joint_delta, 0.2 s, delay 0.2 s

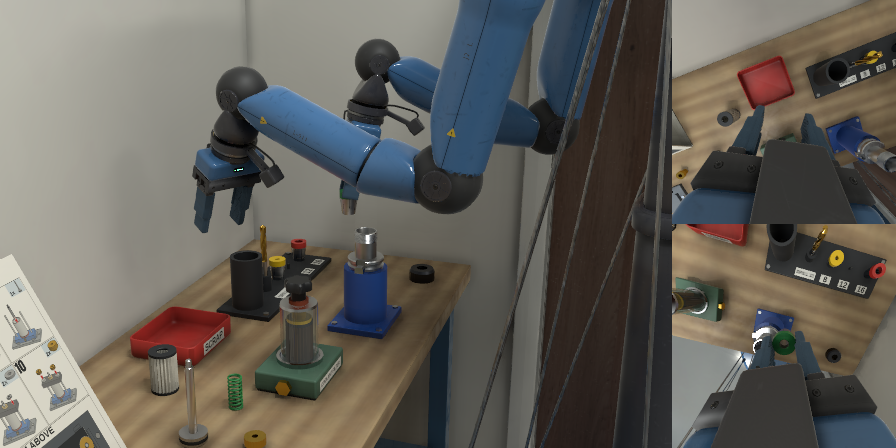R joints -31 2 115 0 -105 -2, 422 -12 233, 18 11 -98, 54 -84 1, 32. L joints 5 6 108 10 -95 -26, 535 217 228, 33 -14 -93, -40 -92 0, 54. Torso joints 834. Camera -238 1269 645, 45 -84 -31, -88 -47 -1

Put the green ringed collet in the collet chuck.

R430452515501535525468 L500500499500501500500
